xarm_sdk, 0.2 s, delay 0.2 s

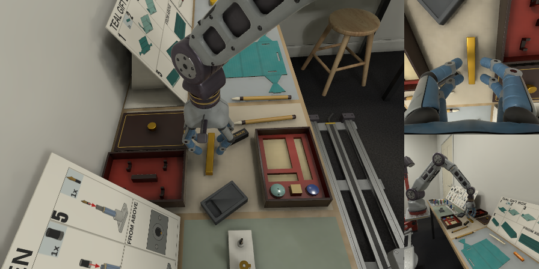R 727 -371 50, 0 0 -100, 100 -7 0, 32, tips 18 -24 147, 18 24 147, -18 25 147, -18 -24 147. Base. Camera 703 7 566, 6 -62 -78, -100 0 -8
arm.set_servo_cartesian([727.2, -371.1, 49.7, 179.9, -0.2, 86.3])
arm.set_gripper_position(216)
arm.move_thumb(18.5, -24.2, 146.8)
arm.move_index(18.4, 23.9, 146.8)
arm.move_middle(-18.4, 24.8, 146.5)
arm.move_ring(-18.4, -24.3, 146.5)
base.move(0.0, 0.0, 0.0)

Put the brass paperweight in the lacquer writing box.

arm.set_servo_cartesian([725.6, -370.5, 24.4, 179.9, -0.2, 86.2])
arm.move_thumb(18.5, -24.0, 146.5)
arm.move_index(18.4, 23.7, 146.6)
arm.move_middle(-18.4, 24.5, 146.5)
arm.move_ring(-18.4, -25.2, 146.6)
base.move(0.0, -0.2, 0.0)
